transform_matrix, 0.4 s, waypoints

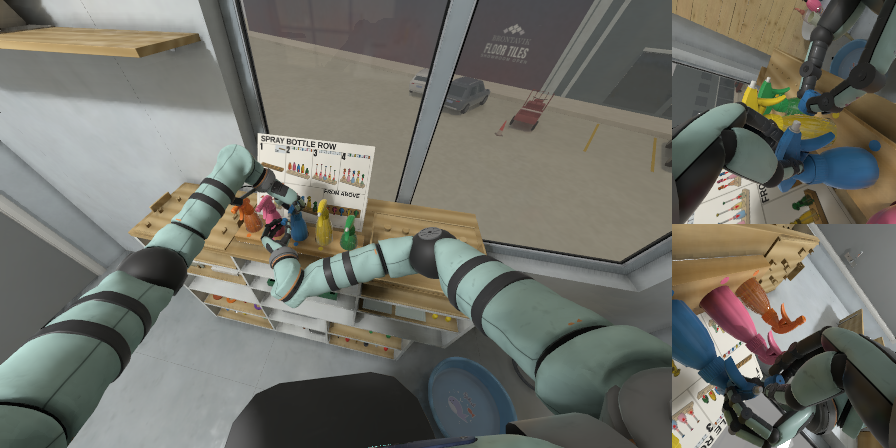R 526 90 180, 94 -33 0, 33 94 -8, 8, tips 12 28 104, 20 48 105, 5 50 106. L 593 66 170, 31 -12 -94, 36 93 0, 8, tips 13 -28 104, 17 -49 105, 4 -49 105. Base. Head -6 45. Camera 95 -8 634, 68 -7 -73, -10 -99 0
right matrix: -0.024 0.329 0.944 0.526 -0.082 0.941 -0.330 0.090 -0.996 -0.085 0.004 0.180; gripper: 0.008; thumb: 0.012 0.028 0.104; index: 0.020 0.048 0.105; middle: 0.005 0.050 0.106
left matrix: -0.881 0.355 0.314 0.593 0.334 0.935 -0.122 0.066 -0.337 -0.003 -0.942 0.170; gripper: 0.008; thumb: 0.013 -0.028 0.104; index: 0.017 -0.049 0.105; middle: 0.004 -0.049 0.105
base: 0.000 0.000 0.000
head: -0.104 0.783

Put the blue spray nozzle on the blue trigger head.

right matrix: -0.026 0.328 0.944 0.526 -0.080 0.941 -0.329 0.088 -0.996 -0.084 0.002 0.178; gripper: 0.000; thumb: 0.012 0.039 0.101; index: 0.019 0.044 0.104; middle: 0.005 0.043 0.103
left matrix: -0.881 0.355 0.314 0.592 0.334 0.935 -0.120 0.064 -0.336 -0.001 -0.942 0.170; gripper: 0.000; thumb: 0.017 -0.063 0.085; index: 0.016 -0.024 0.092; middle: 0.004 -0.036 0.098
base: 0.000 -0.001 0.000
head: -0.106 0.784
